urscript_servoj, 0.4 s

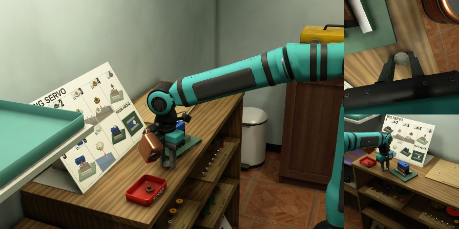R joints 7 -5 115 0 70 -70, 587 -62 15, 0 0 -100, -89 45 0, 30. Camera 332 997 688, 19 -89 -42, -98 -19 -4
servoj([0.1183, -0.0812, 2.0031, 0.0004, 1.2186, -1.2262])
rq_move(184)

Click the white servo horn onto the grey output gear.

servoj([0.1185, -0.0908, 1.9685, 0.0005, 1.2623, -1.2264])
rq_move(255)
